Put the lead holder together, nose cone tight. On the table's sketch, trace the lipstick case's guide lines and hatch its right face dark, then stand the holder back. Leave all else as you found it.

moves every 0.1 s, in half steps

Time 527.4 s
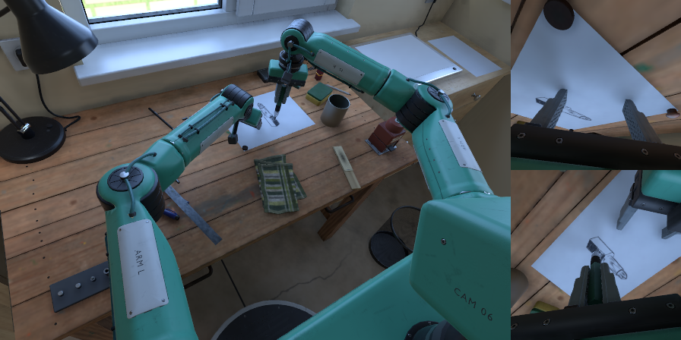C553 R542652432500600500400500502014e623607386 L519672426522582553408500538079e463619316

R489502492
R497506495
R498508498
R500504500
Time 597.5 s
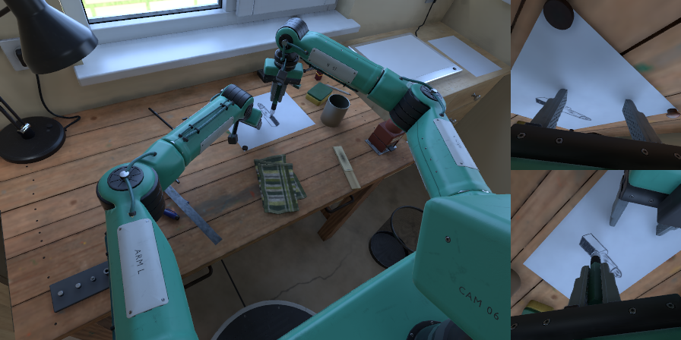C553 R540653435500600500400500502014e619607387 L519672426522582553408500538079e463619316

R506502503
R511502506
R513502508
R511502508
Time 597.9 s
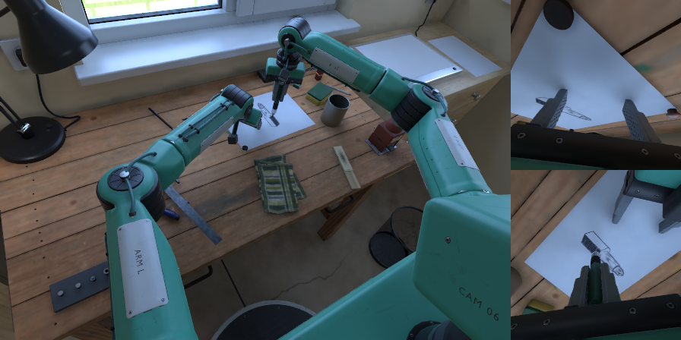C553 R541653436500600500400500502014e620607387 L519672426522582553408500538079e463619316

R511502508
R511504508
hold
R504502503
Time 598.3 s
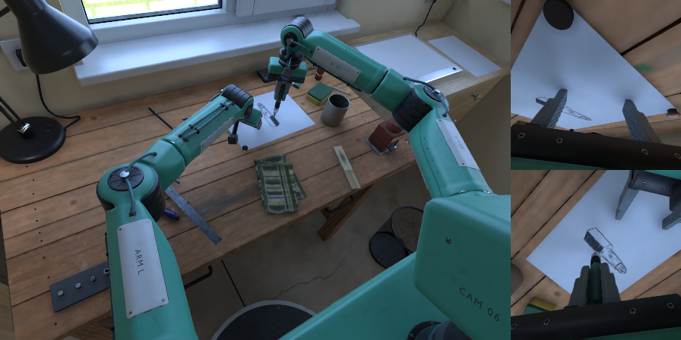C553 R543653437499600500400499502014e621607387 L519672426522582553408500538079e463619316

R502498502
R498492498
R488490488
R479492479
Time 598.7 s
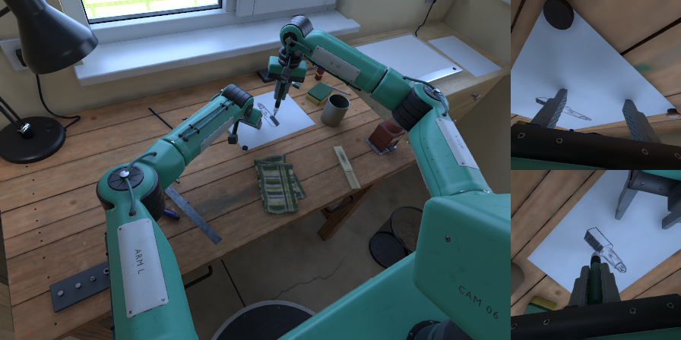C553 R542652437500600500400500502014e620607387 L519672426522582553408500538079e463619316

R483498481
R492502489
R497502495
hold
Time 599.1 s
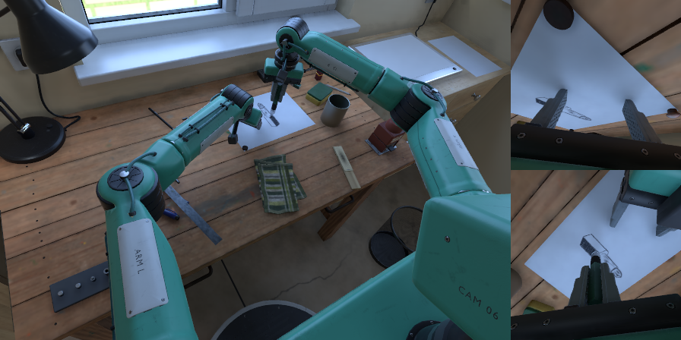C553 R540653435500600500400500502014e619607387 L519672426522582553408500538079e463619316

hold
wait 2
R498502498
R500506500
hold
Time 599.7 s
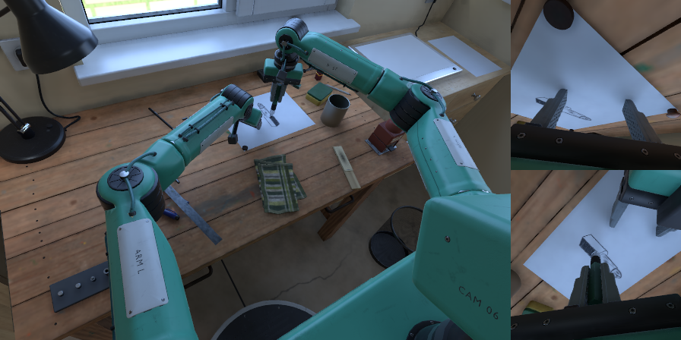C553 R540653435500600500400500502014e619607387 L519672426522582553408500538079e463619316

R504502501
R508502503
R509502505
R511502508
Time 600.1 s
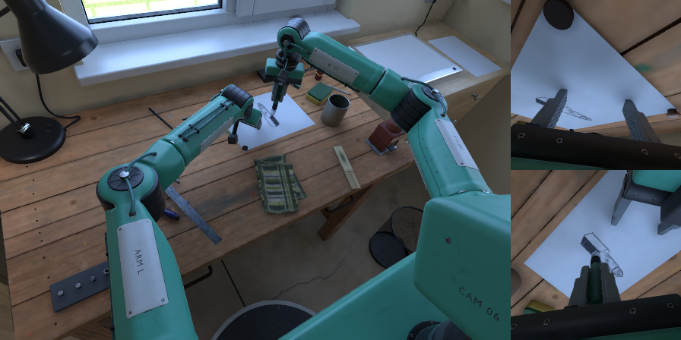C553 R541653435500600500400500502014e620607387 L519672426522582553408500538079e463619316

R511502508
R511502508
R511502506
R508502503
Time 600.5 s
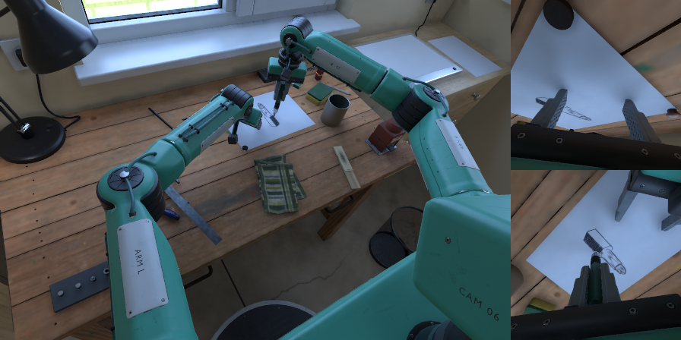C553 R543653437500600500400500502014e621607387 L519672426522582553408500538079e463619316

hold
R500496498
R498490498
R488490488
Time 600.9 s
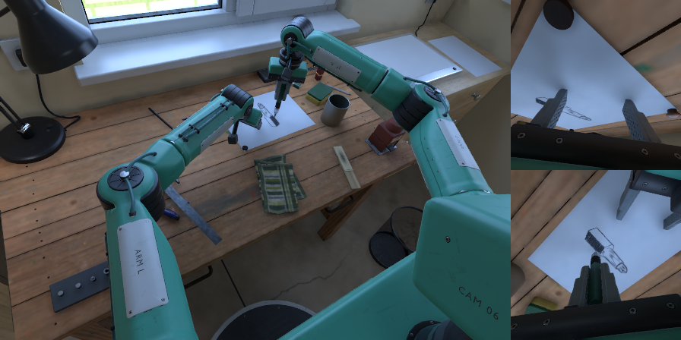C553 R543652437500600500400500502014e621607387 L519672426522582553408500538079e463619316

R479494481
R482500483
R491504491
R497506495
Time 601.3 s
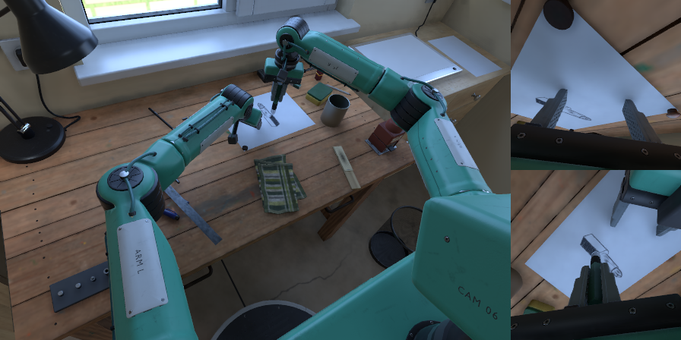C553 R540653434500600500400500502014e619607387 L519672426522582553408500538079e463619316

R498506498
R500504500
R504504501
R508504503
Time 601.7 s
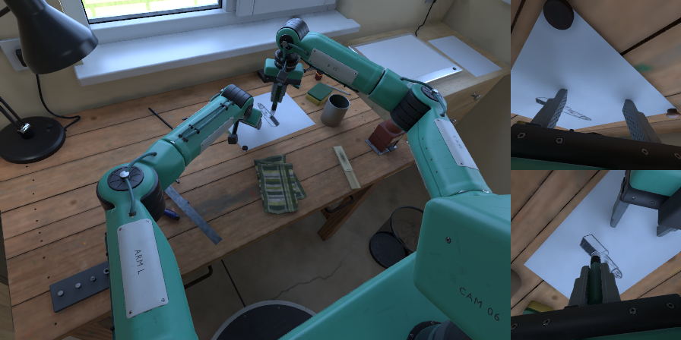C553 R540653434500600500400500502014e619607387 L519672426522582553408500538079e463619316

R511504508
R513504510
R513504508
R513504508
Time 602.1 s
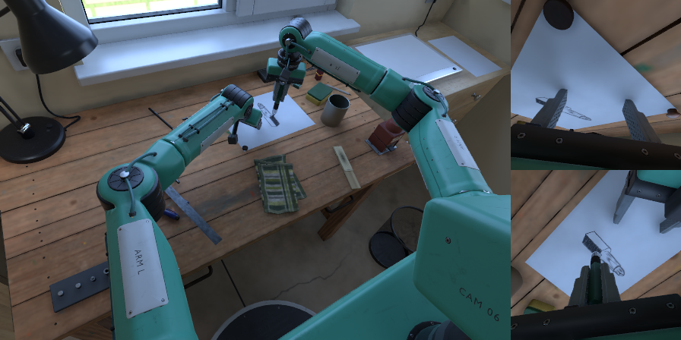C553 R542653436499600500400499502014e621607387 L519672426522582553408500538079e463619316

R511504508
R507504505
hold
R502498500
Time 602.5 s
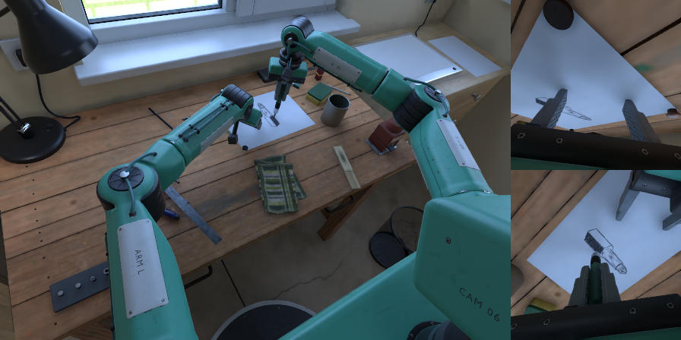C553 R543653437499600500400499502014e621607387 L519672426522582553408500538079e463619316

R500492498
R488490488
R477492478
R480498483
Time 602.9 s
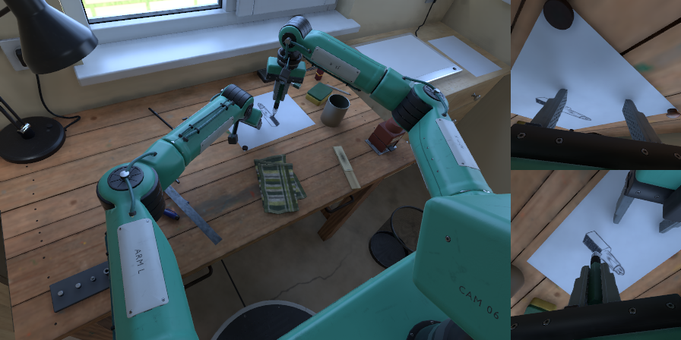C553 R541652435500600500400500502014e620607387 L519672426522582553408500538079e463619316

R491502491
R497506495
R498506498
R500504500
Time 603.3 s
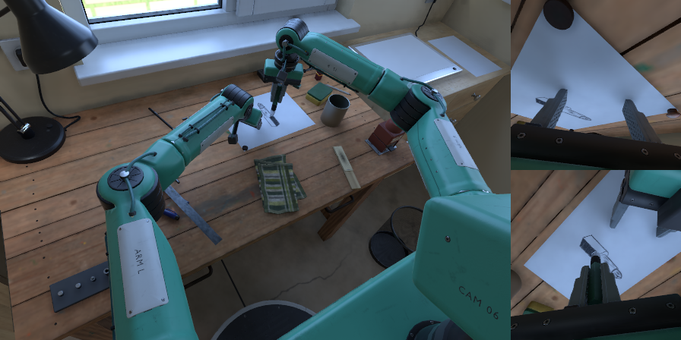C553 R540653434500600500400500502014e619607387 L519672426522582553408500538079e463619316

R504502501
R508502503
R511504508
R513504508
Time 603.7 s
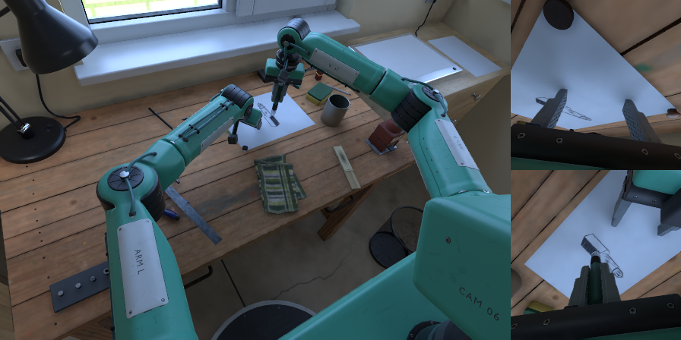C553 R541653435500600500400500502014e620607387 L519672426522582553408500538079e463619316

R513504508
R513504508
R513504508
hold
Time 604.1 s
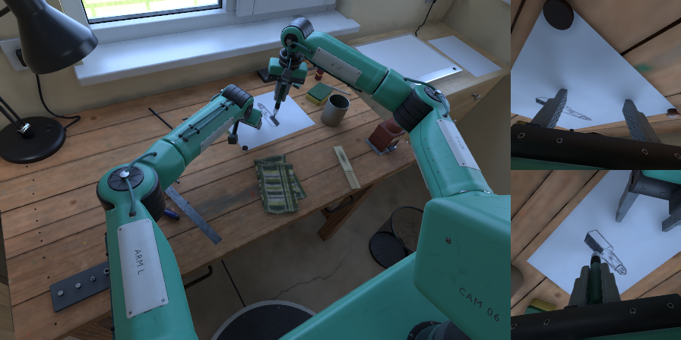C553 R543653437499600500400499502014e621607386 L519672426522582553408500538079e463619316

hold
R500498500
R498492498
R488490488
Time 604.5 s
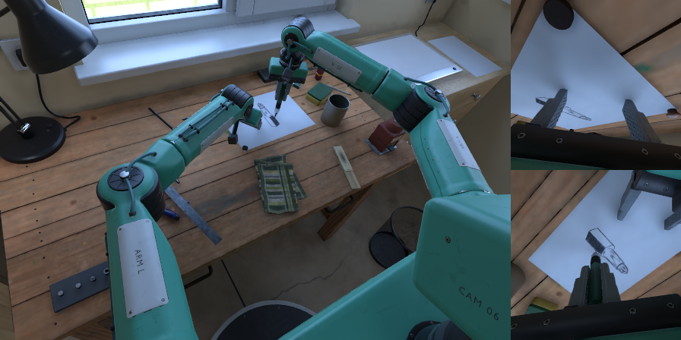C553 R543653437500600500400500502014e621607386 L519672426522582553408500538079e463619316

R479490479
R480496483
R491502493
R498508498
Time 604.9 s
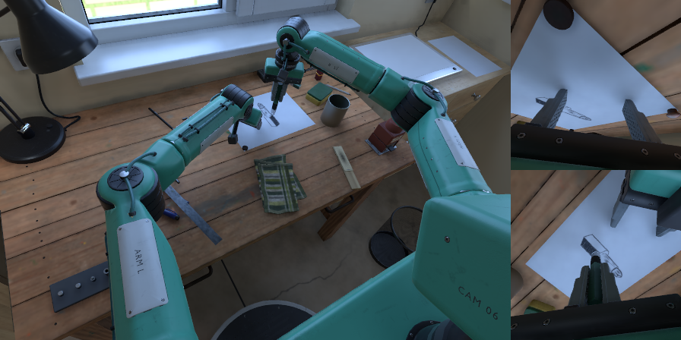C553 R540652434500600500400500502014e620607387 L519672426522582553408500538079e463619316

R500508498
R500504500
R502502500
R506502503
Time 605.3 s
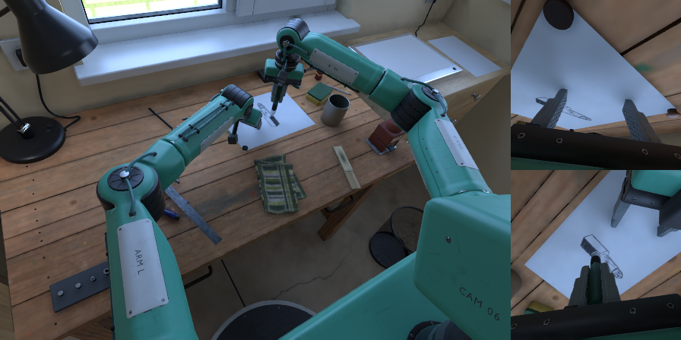C553 R540653434500600500400500502014e620607387 L519672426522582553408500538079e463619316

R511502508
R513502508
R513502508
R511502508
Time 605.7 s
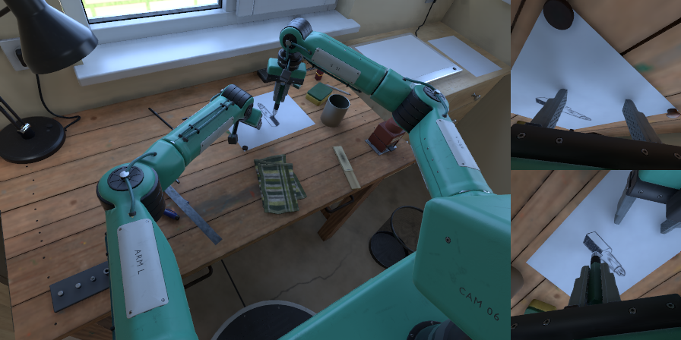C553 R542653436500600500400500502014e621607387 L519672426522582553408500538079e463619316

R509502505
R508502503
R504502501
R500496500
